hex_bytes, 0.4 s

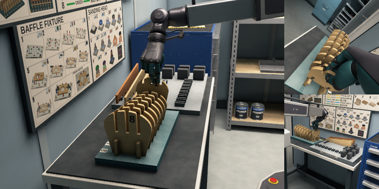R 40 352 1063, -1 100 1, -31 0 -95, 4, tips 15 38 122, 24 56 121, 6 57 123, -8 29 65, -17 31 57. Base. Camera 518, -1 36 93, 100 4 0

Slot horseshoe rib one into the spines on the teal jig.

8068078A4800800800FFF800800800800800800800800800800800800800800800800800800
